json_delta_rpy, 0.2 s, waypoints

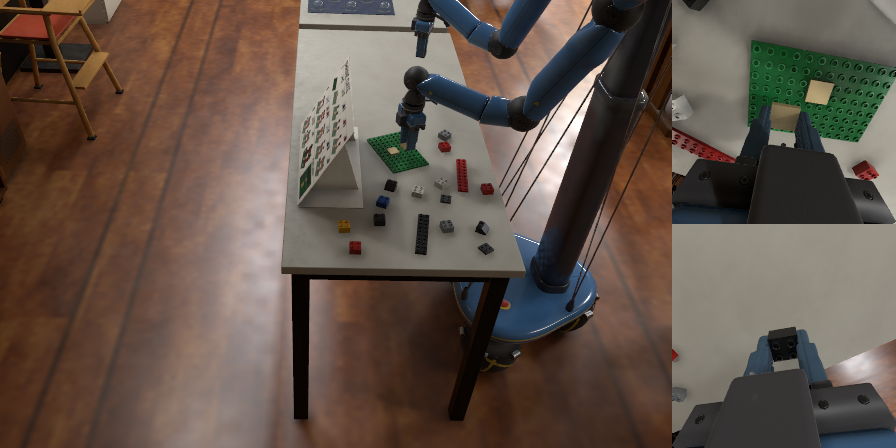R 393 -496 130, 0 0 -100, -36 -93 0, 30. L 485 -5 66, 0 1 -100, 37 -93 0, 31. Base. Camera 777 1620 1203, -4 -74 -67, -100 2 4

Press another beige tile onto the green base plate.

{"right": {"position": {"x": -0.1, "y": 0.1, "z": 0.2}, "grip": 0.00}, "left": {"position": {"x": -4.2, "y": -28.8, "z": -11.3}, "rotation": {"roll": 0.0, "pitch": 0.1, "yaw": 0.7}, "grip": 0.00}, "base": {"forward": 0.0, "left": 0.1, "turn_left": 0.0}}
